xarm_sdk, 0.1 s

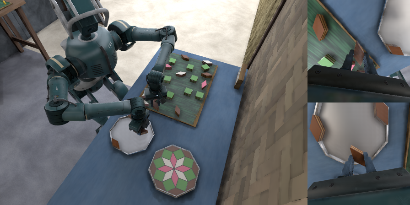R 513 -151 74, 0 1 -100, -20 98 1, 28. L 469 22 73, 0 1 -100, -64 -77 0, 28. Base. Camera 844 -456 902, -38 47 -80, 78 63 0
right.set_servo_cartesian([512.5, -150.6, 74.1, 179.4, 0.1, -168.4])
right.set_gripper_position(215)
left.set_servo_cartesian([469.0, 21.7, 73.3, -179.9, 0.4, -40.0])
left.set_gripper_position(215)
base.move(0.0, 0.0, 0.0)

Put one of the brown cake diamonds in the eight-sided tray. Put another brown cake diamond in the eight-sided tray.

right.set_servo_cartesian([513.7, -174.3, 74.1, 180.0, -0.1, -165.7])
right.set_gripper_position(170)
left.set_servo_cartesian([468.7, -3.3, 74.3, -180.0, -0.1, -31.1])
left.set_gripper_position(170)
